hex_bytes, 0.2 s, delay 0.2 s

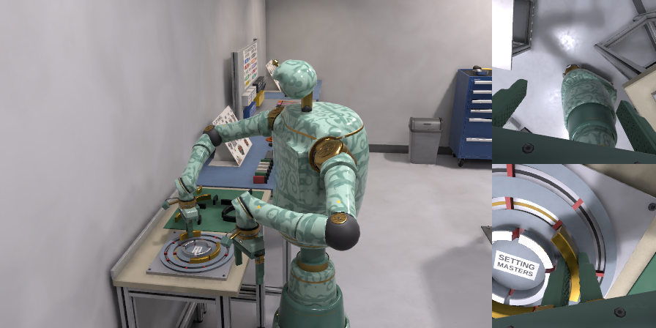R -251 897 1626, -1 100 0, -40 0 92, 12. L -14 781 1178, 0 100 0, -52 0 86, 110. Base. Camera 1804, -1 35 94, 100 3 0

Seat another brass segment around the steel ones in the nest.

800805808800800800FF2800800800800800800000800800800
